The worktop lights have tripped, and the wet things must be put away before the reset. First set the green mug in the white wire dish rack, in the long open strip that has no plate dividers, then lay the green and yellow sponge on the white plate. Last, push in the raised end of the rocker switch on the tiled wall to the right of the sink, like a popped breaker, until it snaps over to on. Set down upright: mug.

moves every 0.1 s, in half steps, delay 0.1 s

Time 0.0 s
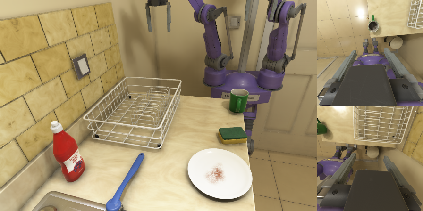C531 R495543487500600500404500529080e558533538 L595534460500600500404500529080e644534509

hold
R508504497 L508500501
R520512493500502500496 L521500501
R537520486498504501500 L544500501
R554530476497506502496 L567500502
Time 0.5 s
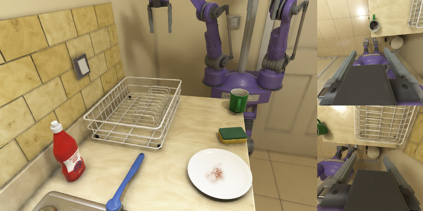C531 R499545486500600500405500531076e565530541 L600534460500600500404500529080e652530514

R571540468496508501500 L585500502
R582548465496508501497 L598500503
R588550463496508501500 L604500503
R589550462496508501496 L606500504
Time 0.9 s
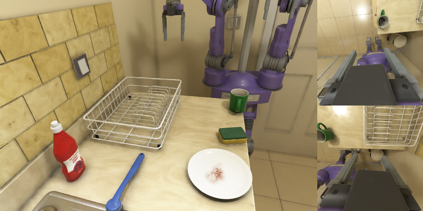C531 R516555478498600497407500536070e580525552 L620534460500600500404499529080e666525527

R588552460496510501500 L600500502
R588552460496510501497 L587500501
R586552461496508501500 L567498502
R586552461494508499496 L547498502
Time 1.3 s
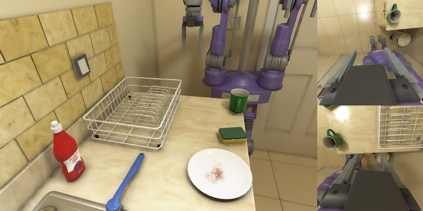C531 R535567469496600494410499543063e587524561 L639534461499600500404499529080e671524536

R588552460494510499500 L526500500
R588552460496510501496
R588552460496508501500
R588552460496508501497 L500500500
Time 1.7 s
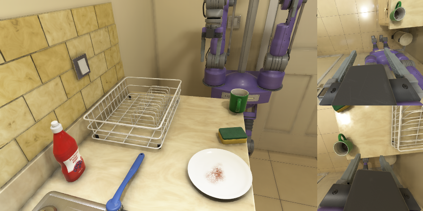C531 R554578461494599491413500549055e587524565 L642534461500600500404500529080e671524537

R588552460496508501500
R586552461496508501496
R588552463496510501500
R588552460496510501500
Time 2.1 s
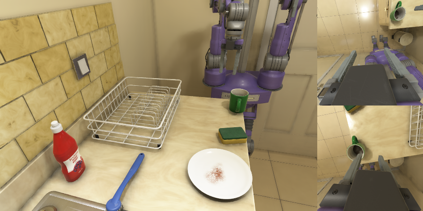C531 R573590452492599489416499555048e584524563 L643534461500600500404500529080e671524537

R582548462496508501500
R573542467496506501497
R557532476498506501500
R539522485498504501500
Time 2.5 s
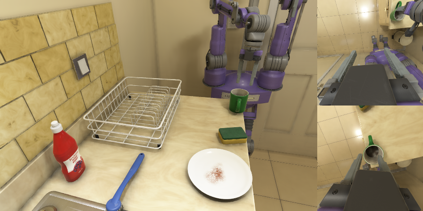C531 R589599445490599487420499560045e584524556 L643534461500600500404500529080e671524537

R521512491
R508506497499500498500
hold
hold
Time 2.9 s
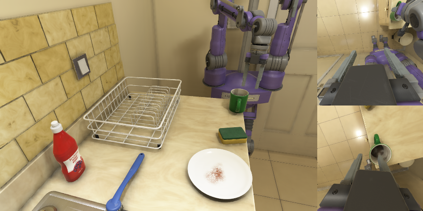C531 R592601444489598486420500560045e584524555 L643534461500600500404500529080e671524537

R500500500
R499510498
R497524500
R497540500
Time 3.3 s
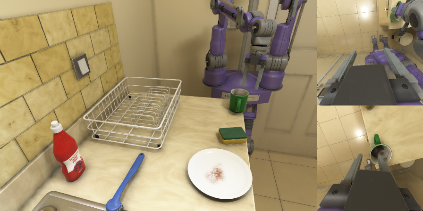C531 R592604444490598486420500560045e584524554 L643534461500600500404500529080e671524537

R498552501500500500495
R500554500
R500546500500500500482
R500536500
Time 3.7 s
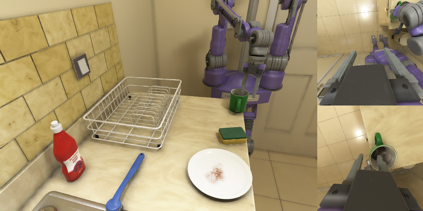C531 R591615444490598486420500560027e584525552 L643534461500600500404500529080e671524537

R500526500
R500514500
hold
hold
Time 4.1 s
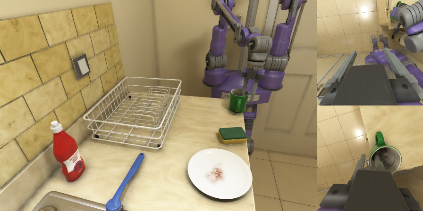C531 R591618444490598486420500560027e584525550 L643534461500600500404500529080e671524537

R498500501500500500474
hold
R500500500
hold
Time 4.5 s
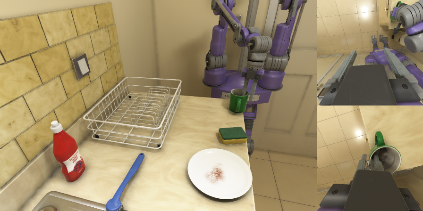C531 R591618444490598486420500560007e584525550 L643534461500600500404500529080e671524537

hold
hold
hold
hold
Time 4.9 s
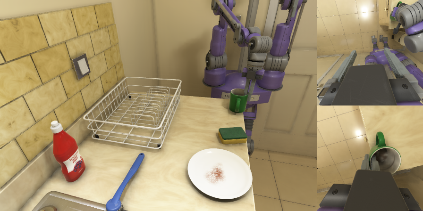C531 R591618444489598486420500560006e585525550 L643534461500600500404500529080e671524537

R502488499
R500474500
R496456501
R491440502
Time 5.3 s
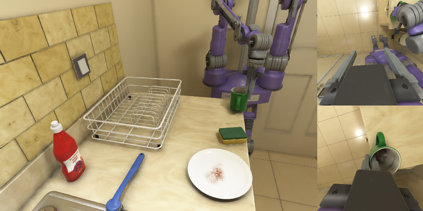C531 R591613444490598486420501560006e584525552 L643534461500600500404500529080e671524537

R480434503
R465438504501498502500
R450444503
R436450506500498500500
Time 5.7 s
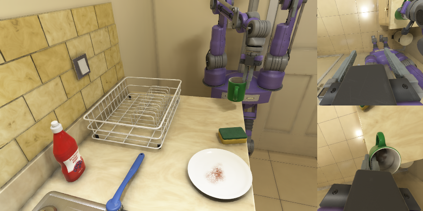C531 R584600444490599486420500559006e584524556 L643534461500600500404500529080e671524537

R426450506500496500500
R419448507
R418448508500496503500
R421448508
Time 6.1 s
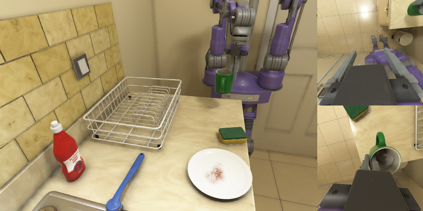C531 R567589446491599486418500557006e584524558 L643534461500600500404500529080e671524537

R428454508501498502500 L500500500
R441462505500498500500
R457472503
R472480504
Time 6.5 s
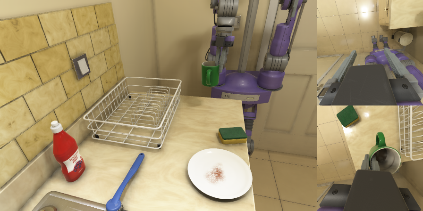C531 R554580447491599485417501556006e584524557 L642534461500600500404500529080e671524537

R487490503
R496496501
R500498500501498502500
hold
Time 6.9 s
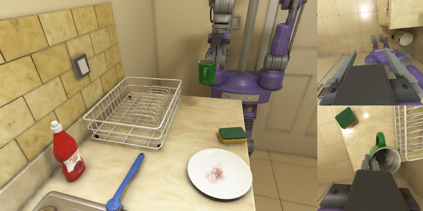C531 R552579448491599486417500555006e584524557 L642534461500600500404500529080e671524537

hold
R487498503
R470498503
R448498505
